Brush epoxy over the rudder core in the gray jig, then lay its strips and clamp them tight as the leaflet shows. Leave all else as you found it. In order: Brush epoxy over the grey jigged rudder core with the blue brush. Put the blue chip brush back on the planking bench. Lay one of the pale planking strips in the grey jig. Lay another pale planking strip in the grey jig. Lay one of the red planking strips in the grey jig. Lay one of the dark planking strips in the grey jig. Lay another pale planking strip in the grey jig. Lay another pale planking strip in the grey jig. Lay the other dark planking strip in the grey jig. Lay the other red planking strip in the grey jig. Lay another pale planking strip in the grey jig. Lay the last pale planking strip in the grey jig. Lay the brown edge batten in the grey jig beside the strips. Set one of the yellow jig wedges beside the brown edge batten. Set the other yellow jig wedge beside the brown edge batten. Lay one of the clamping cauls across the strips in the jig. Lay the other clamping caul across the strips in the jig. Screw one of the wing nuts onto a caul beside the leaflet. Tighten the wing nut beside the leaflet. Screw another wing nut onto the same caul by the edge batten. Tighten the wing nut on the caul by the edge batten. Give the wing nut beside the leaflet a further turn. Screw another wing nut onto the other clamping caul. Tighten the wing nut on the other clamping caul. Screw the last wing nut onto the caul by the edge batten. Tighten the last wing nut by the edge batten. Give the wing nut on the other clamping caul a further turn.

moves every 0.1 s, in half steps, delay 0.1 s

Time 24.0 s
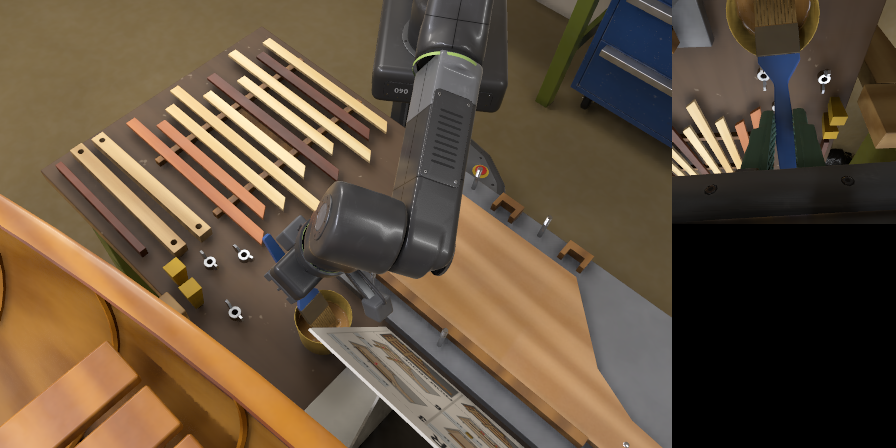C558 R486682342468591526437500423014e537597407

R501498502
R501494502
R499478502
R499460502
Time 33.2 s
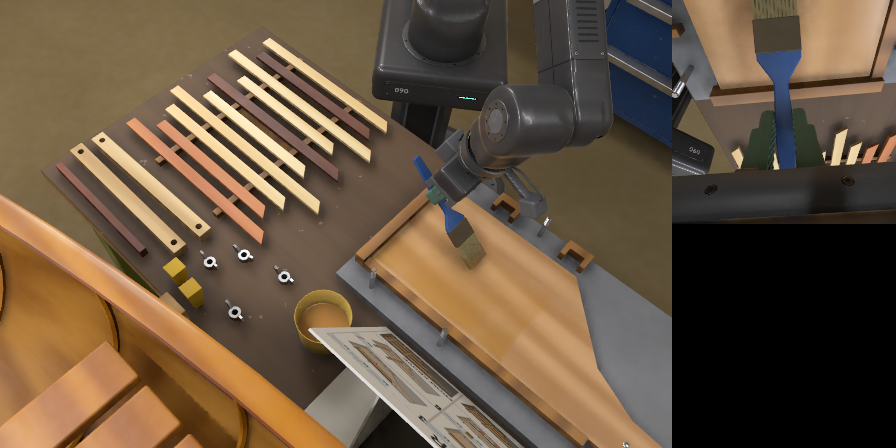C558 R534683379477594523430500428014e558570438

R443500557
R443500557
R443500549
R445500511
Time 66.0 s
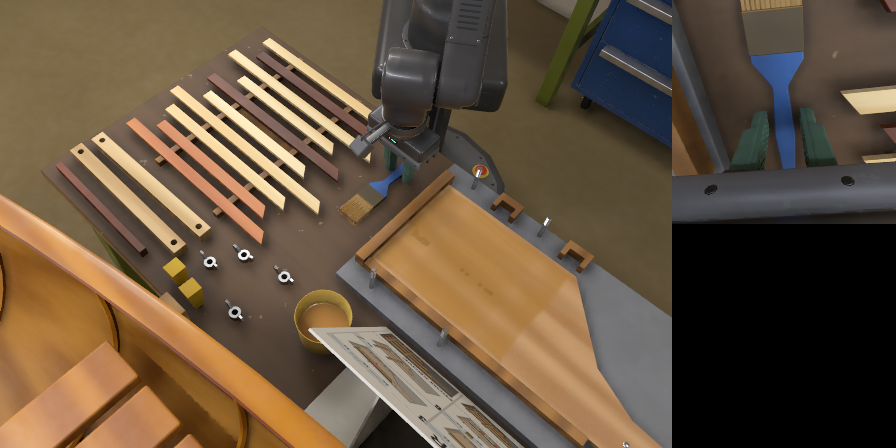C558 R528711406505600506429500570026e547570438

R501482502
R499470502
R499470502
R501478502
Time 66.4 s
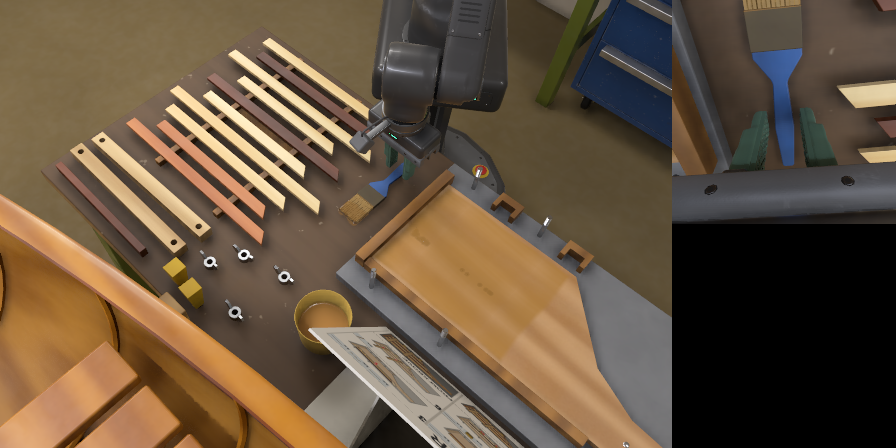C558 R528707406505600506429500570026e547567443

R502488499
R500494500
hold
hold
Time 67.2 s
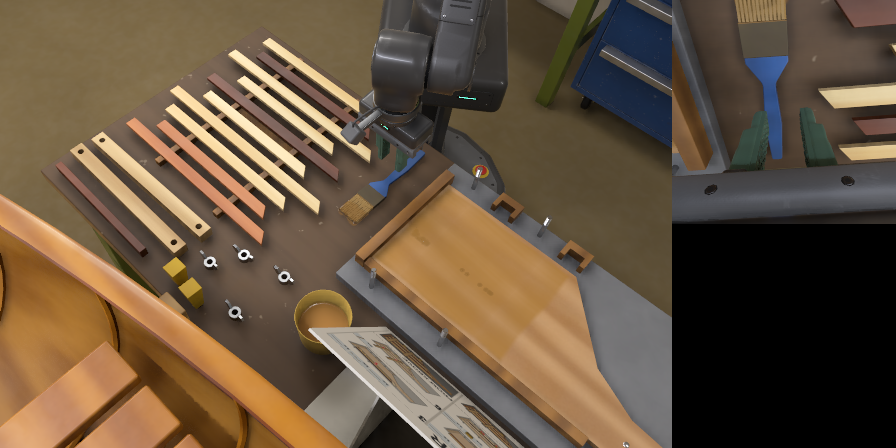C558 R521703407505600506424500565026e543566446

R409498515497430503500
R409498515497428503500
R411500515497426503500
R411500515497426503500
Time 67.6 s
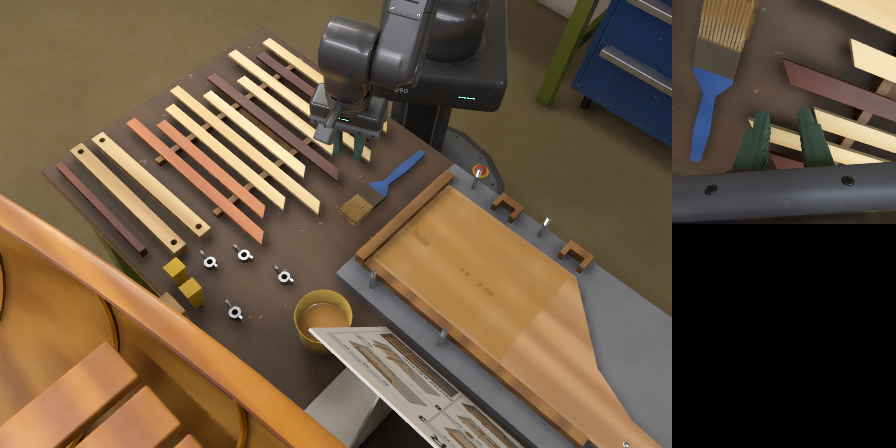C558 R501702410502600505402501518023e534568446

R411500515496426501500
R411498515496426501500
R411500515496428501500
R413500514496430501500
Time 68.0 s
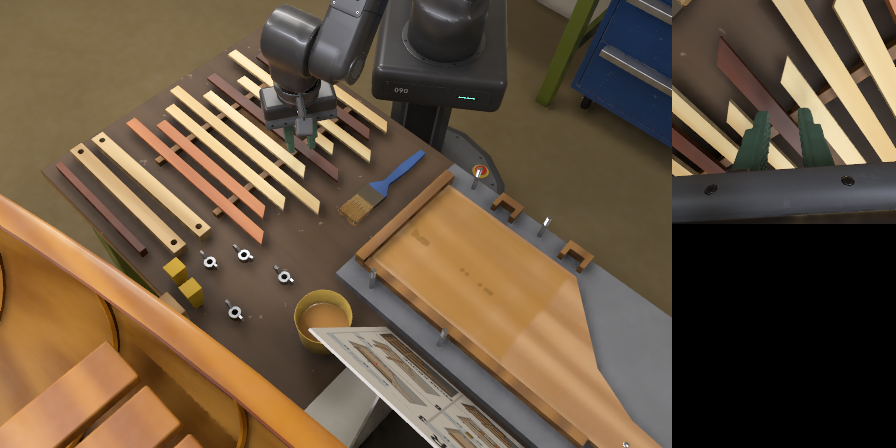C558 R481703413500600502407501463023e523570447

R419502514498438501500
R429504514498452501500
R446506509498472501500
R467506507
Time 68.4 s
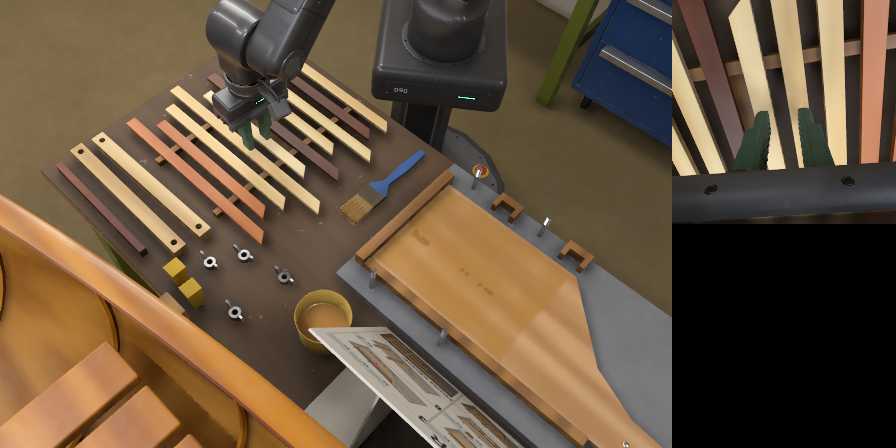C558 R464704416500600500430500429023e514574447

R485502504
hold
hold
hold
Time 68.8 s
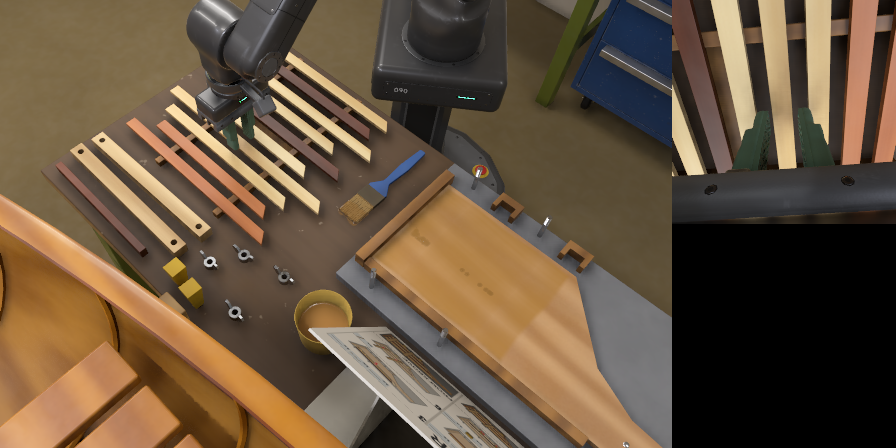C558 R461704417500600500431500427023e513575446

hold
hold
R504498501
hold
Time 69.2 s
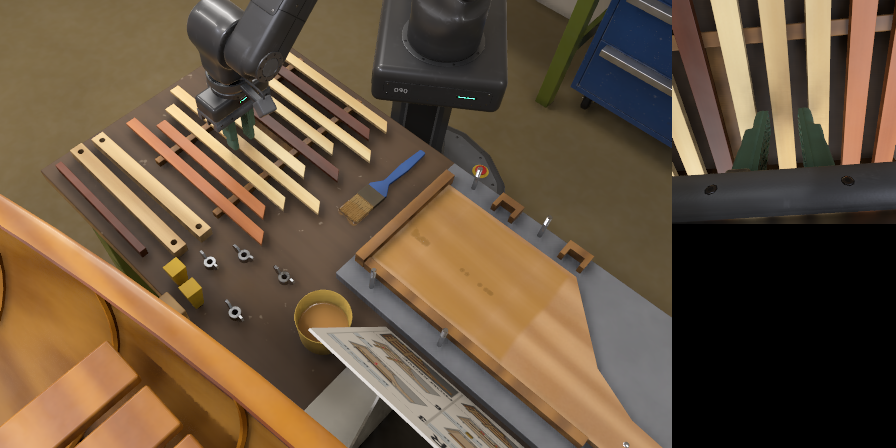C558 R461704417500600500431500427023e513575446

hold
hold
R502508501
R502516501
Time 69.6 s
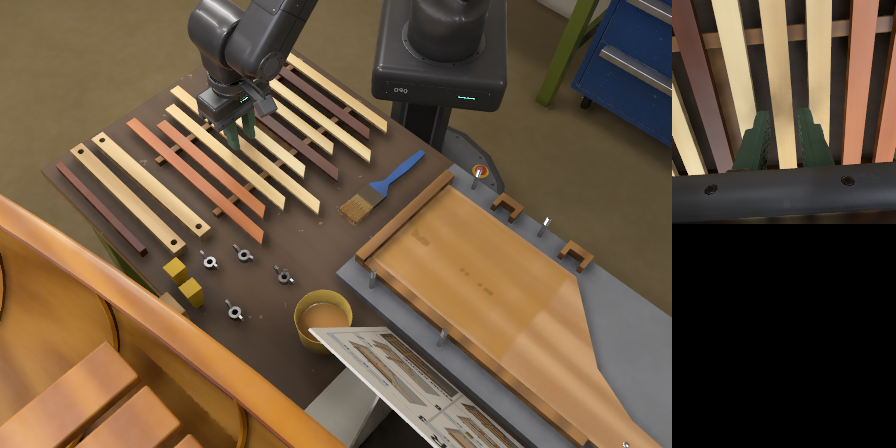C558 R461704417500600500431500427023e512575446

R502518501
R502514501
hold
R502500501
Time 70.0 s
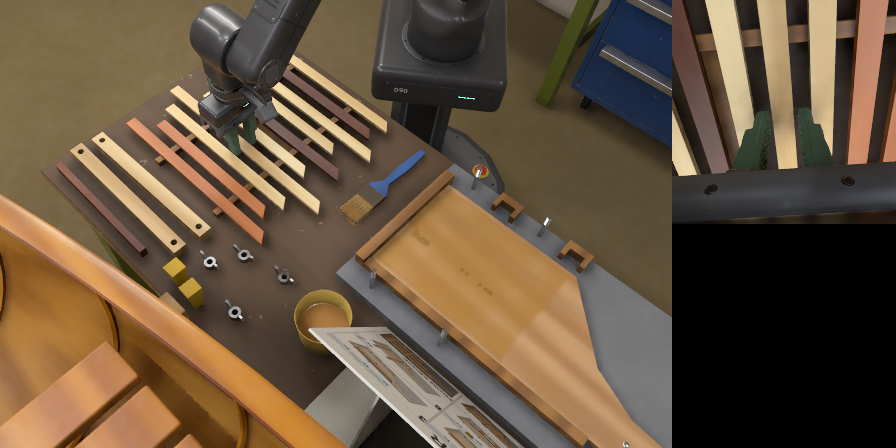C558 R461708417500600500431500427023e511576445

R502500501500500500476
hold
R502498501
hold
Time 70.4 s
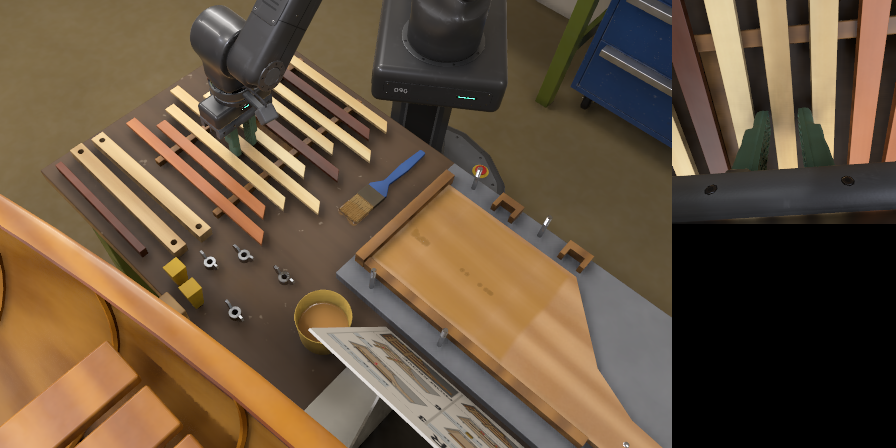C558 R461708417500600500431500427023e511576445

hold
hold
hold
hold
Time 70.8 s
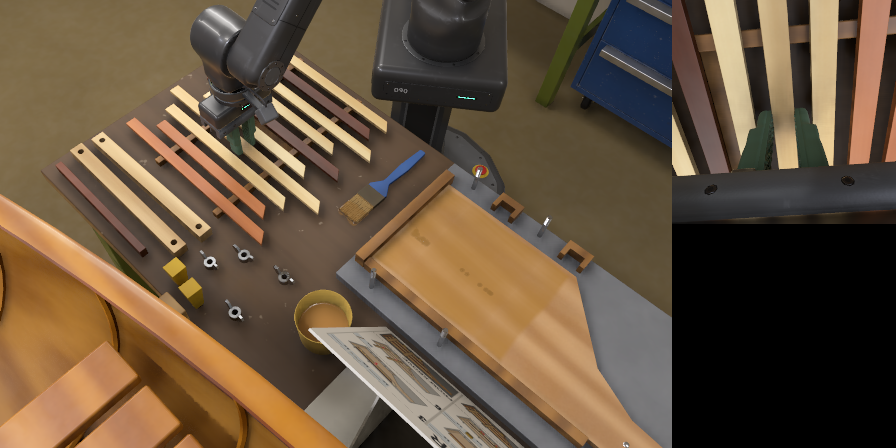C558 R461708417500600500431500427017e511576445

R512476492
R525452478
R542440463
R554444449499500502500
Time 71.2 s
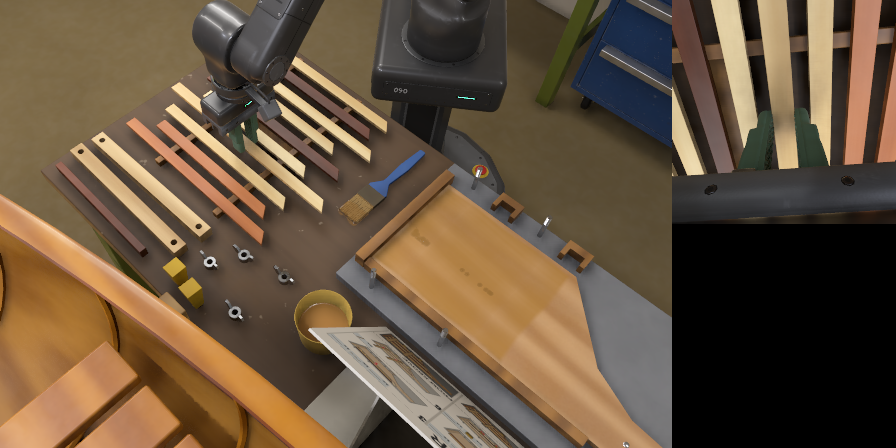C558 R465702413500600500431500428017e518572447

R568460437497500503500
R574478431495500504500
R576490431495500504500
R576496431495500504500
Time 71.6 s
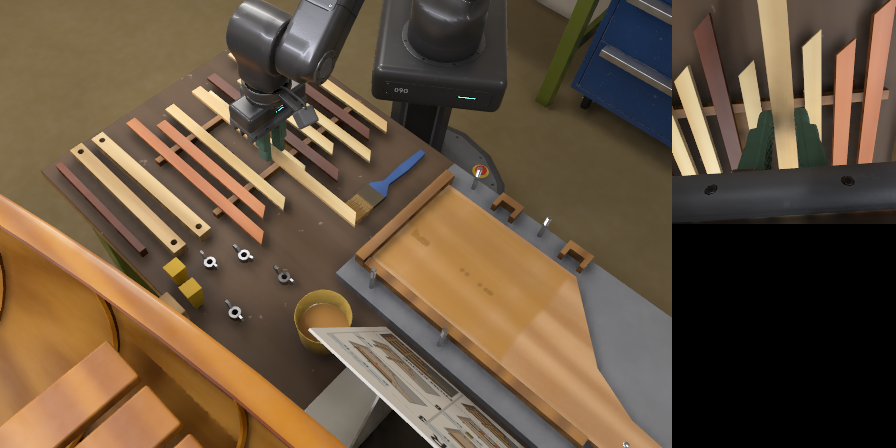C558 R479694399497600498431496428017e529569445

R576498429495500504500
R576500429495500504500
R576500429495500504500
R576498429495500504500
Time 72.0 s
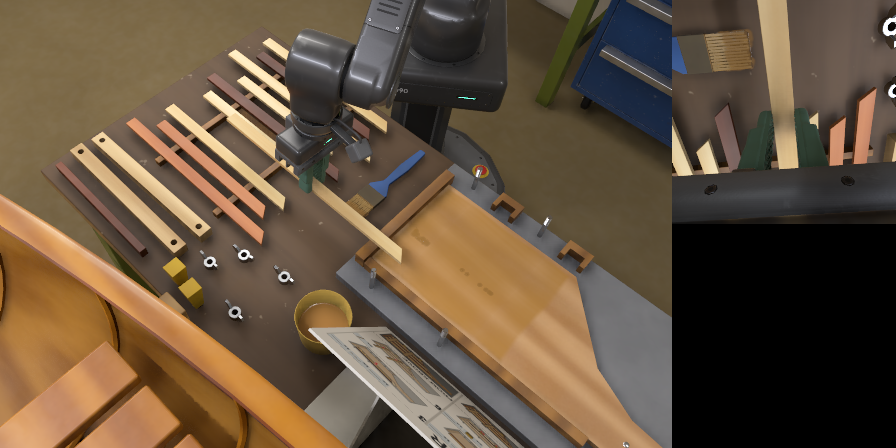C558 R496694384494600495431492428017e537570440

R576498429495500504500
R576498429495498504500
R576498431495498504500
R576498431494500502500
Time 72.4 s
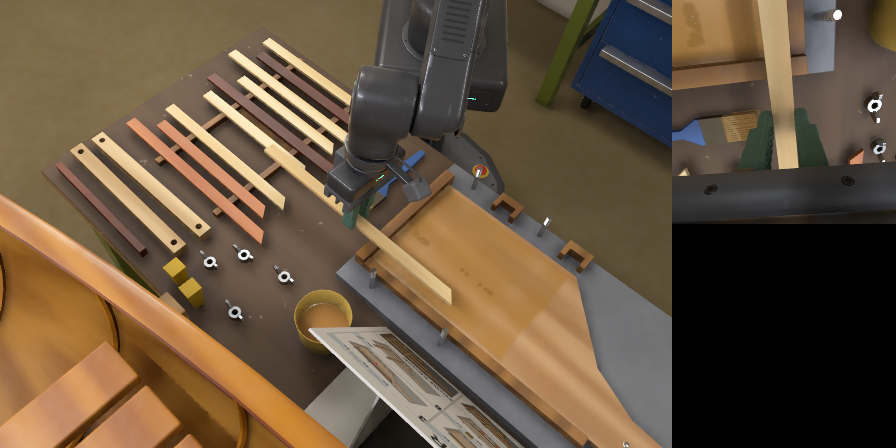C558 R512694368491599491432487428017e546573433

R576498429492500502500
R576498429495500504500
R576498429495500504500
R574500431495500504500
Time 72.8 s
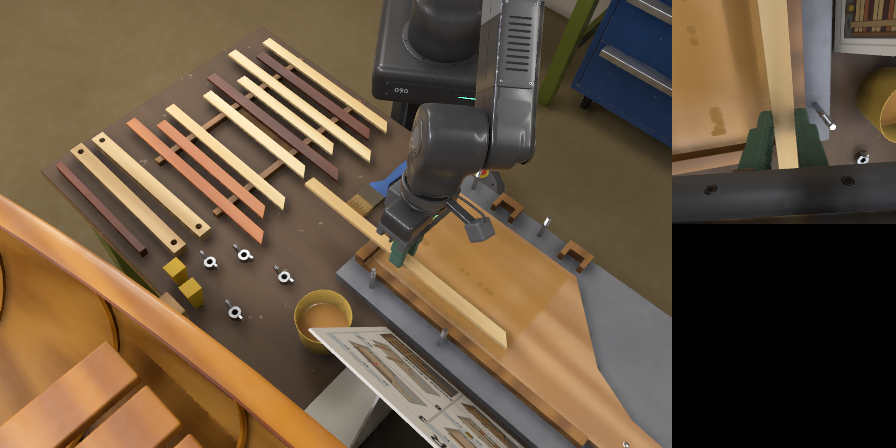C558 R529694352488599488432483428017e554577426

R574500431495500504500
R574500431495500504500
R568508437
R558516446
